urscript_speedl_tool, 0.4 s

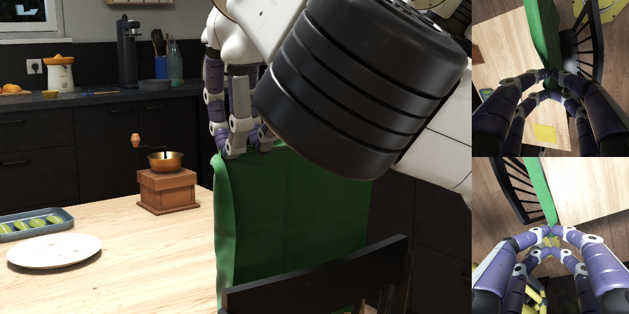R 272 187 1117, -10 98 -16, -24 14 96, 0, tips 30 -11 236, 29 13 235, -29 10 235, -29 -9 236. L 9 181 955, -2 97 25, 36 24 -90, 0, tips 30 11 236, 29 -11 235, -29 -12 235, -29 12 235. Camera 1232, 0 21 98, 100 2 0

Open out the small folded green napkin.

speedl(in_tool([0.000, 0.000, 0.000, 0.00, 0.00, 0.00]), a=5) # right
rq_move(255) # right
set_thumb([0.000, 0.000, 0.000]) # right
set_index([0.000, 0.000, 0.000]) # right
set_middle([0.000, 0.000, 0.000]) # right
set_ring([0.000, 0.000, 0.000]) # right
speedl(in_tool([0.000, 0.000, 0.000, 0.00, 0.00, 0.00]), a=5) # left
rq_move(255) # left
set_thumb([0.000, 0.000, 0.000]) # left
set_index([0.000, 0.000, 0.000]) # left
set_middle([0.000, 0.000, 0.000]) # left
set_ring([0.000, 0.000, 0.000]) # left
